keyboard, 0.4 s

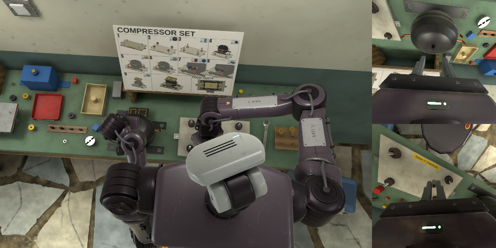R 78 1233 341, 0 100 0, -88 0 -47, 11. L -211 1128 393, 3 91 41, -100 0 6, 44. Base. Camera 1339, 0 95 32, 100 0 0

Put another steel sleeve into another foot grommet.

R> a55 f7 s1 q3 x2 L> a1
